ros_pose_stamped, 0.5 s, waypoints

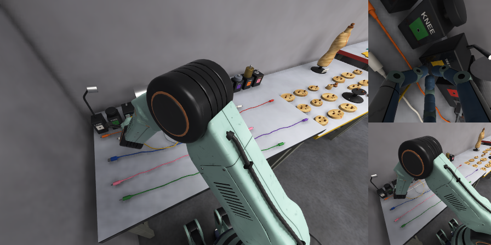R 601 256 48, 83 6 -55, 34 -84 42, 8, tips 0 -12 147, 11 6 147, -10 6 147. Base. Camera 53 181 593, 62 -24 -75, -37 -93 0
pose: {position: {x: 0.6013, y: 0.2565, z: 0.0479}, orientation: {x: 0.839, y: 0.263, z: 0.464, w: 0.107}}
gripper: {position: 0.0080}
thumb: {thumb_x: 0.0000, thumb_y: -0.0118, thumb_z: 0.1469}
index: {index_x: 0.0106, index_y: 0.0065, index_z: 0.1471}
middle: {middle_x: -0.0100, middle_y: 0.0061, middle_z: 0.1466}
base: {forward: 0.0000, left: 0.0000, turn_left: 0.000}

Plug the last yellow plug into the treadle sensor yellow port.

pose: {position: {x: 0.5946, y: 0.2655, z: 0.0403}, orientation: {x: 0.834, y: 0.273, z: 0.469, w: 0.100}}
gripper: {position: 0.0086}
index: {index_x: 0.0109, index_y: 0.0070, index_z: 0.1469}
middle: {middle_x: -0.0098, middle_y: 0.0061, middle_z: 0.1466}
base: {forward: -0.0008, left: -0.0004, turn_left: 0.000}
